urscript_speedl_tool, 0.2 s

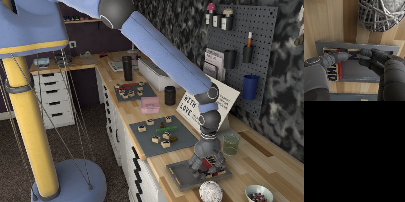R 198 691 773, 0 100 0, -95 0 -32, 28, tips 0 -27 159, 15 23 161, -15 23 161. Base. Camera 1460, -2 41 91, 100 4 0

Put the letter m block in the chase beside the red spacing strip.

speedl(in_tool([0.000, 0.000, 0.000, 0.00, 0.00, 0.00]), a=5)
rq_move(205)
set_thumb([0.000, -0.033, 0.010])
set_index([0.000, 0.030, 0.008])
set_middle([0.000, 0.030, 0.008])
set_base([0.000, 0.000, 0.00])
